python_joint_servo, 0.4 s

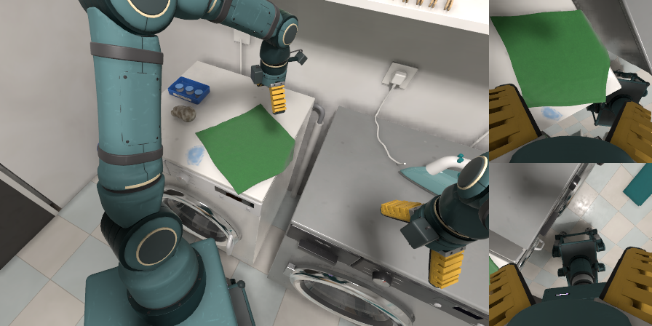R joints -27 30 2 97 -20 65 40, 505 6 255, 0 0 -100, 0 -100 0, 87. L joints 27 11 -5 101 -19 59 -23, 429 477 222, 0 0 -100, 0 -100 0, 87. Torso joints 105. Camera 179 -33 687, 19 55 -81, 95 -31 1
right.servo_j([-0.475, 0.529, 0.033, 1.685, -0.357, 1.129, 0.691])
right.gripper.move(0.087)
left.servo_j([0.465, 0.189, -0.089, 1.767, -0.330, 1.023, -0.400])
left.gripper.move(0.087)
torso.move(0.105)

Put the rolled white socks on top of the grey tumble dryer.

right.servo_j([-0.476, 0.528, 0.033, 1.685, -0.357, 1.129, 0.693])
left.servo_j([0.498, 0.174, -0.138, 1.797, -0.309, 0.983, -0.275])
left.gripper.move(0.082)
